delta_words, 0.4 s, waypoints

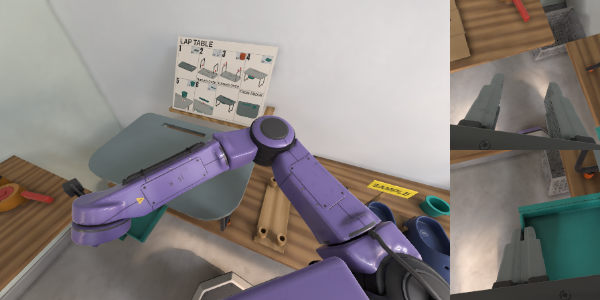R -312 440 153, -53 82 22, 38 0 92, 2. L -535 277 66, -36 82 44, 76 -1 65, 50. Base. Head -16 47. Camera 678, 0 73 68, 100 0 0

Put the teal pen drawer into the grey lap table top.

R right 7 down 1 away 8 ccw 1 close 2 L right 0 B500500500 E500500
